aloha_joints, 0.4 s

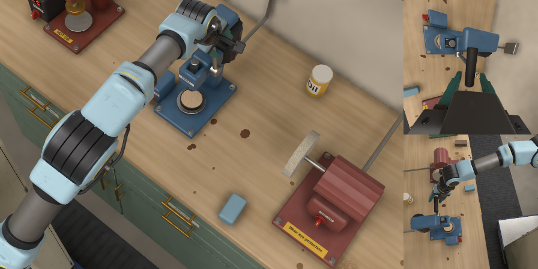R joints 19 35 28 70 -21 50 -80, 888 -159 1237, 50 0 -87, 87 0 50, 44. Torso joints 747. Camera 192 -556 2298, 40 24 -89, 62 -79 6
[0.331, 0.608, 0.492, 1.214, -0.369, 0.869, -1.392, 0.55, 0.747]

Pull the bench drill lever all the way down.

[0.327, 0.620, 0.488, 1.211, -0.374, 0.858, -1.390, 0.55, 0.747]
